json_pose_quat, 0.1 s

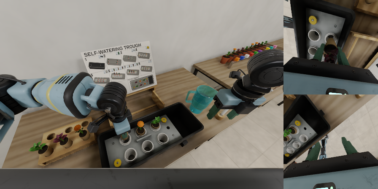R 350 -303 1073, 1 0 -100, 0 -100 0, 69. L 330 81 989, 0 0 -100, 91 42 0, 40. Base. Head 0 46. Camera 132 0 1413, 70 0 -72, 0 -100 0
{"right": {"position": [0.350, -0.303, 1.073], "rotation": [0.001, -1.000, 0.001, -0.003], "gripper": 0.069}, "left": {"position": [0.330, 0.081, 0.989], "rotation": [0.003, 0.539, 0.842, 0.000], "gripper": 0.040}, "base": [0.000, 0.000, 0.000], "head": [-0.001, 0.799]}

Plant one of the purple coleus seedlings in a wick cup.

{"left": {"position": [0.330, 0.081, 0.984], "gripper": 0.034}}
